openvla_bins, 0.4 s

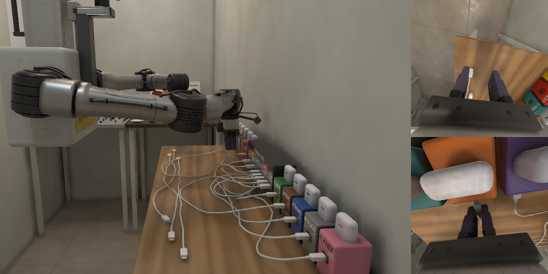R 93 33 1197, 5 98 21, 8 21 -97, 12. L -115 -55 1364, -1 97 25, 100 -1 10, 40. Base. Camera 333, 1 -98 -21

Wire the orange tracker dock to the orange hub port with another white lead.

133 130 129 128 128 128 0 128 128 128 128 128 128 108 128 128 128
